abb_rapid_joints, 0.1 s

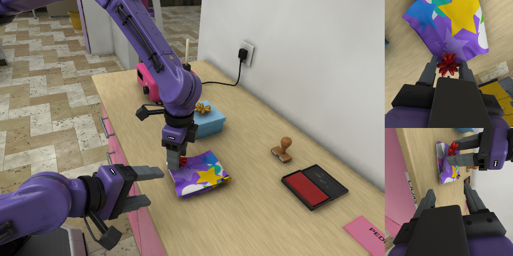R joints 72 30 85 91 51 18 106, 592 61 87, 47 74 -47, 25 40 88, 65. L joints 114 12 25 70 -19 -62 40, 607 196 55, 0 0 -100, 0 -100 0, 49. Torso joints 791. Camera 759 -252 517, -20 77 -60, 95 30 7
T_ROB_R: MoveAbsJ [72.1,30.5,85.0,90.8,51.0,18.0,105.9], vmax, fine, tool0;
T_ROB_R: g_MoveTo 65.4;
T_ROB_L: MoveAbsJ [113.8,11.7,25.1,69.5,-18.9,-61.8,40.4], vmax, fine, tool0;
T_ROB_L: g_MoveTo 49.3;
Set_torso [790.9];

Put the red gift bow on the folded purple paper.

T_ROB_L: MoveAbsJ [113.7,11.7,24.9,69.9,-19.2,-61.2,40.4], vmax, fine, tool0;
T_ROB_L: g_MoveTo 48.7;
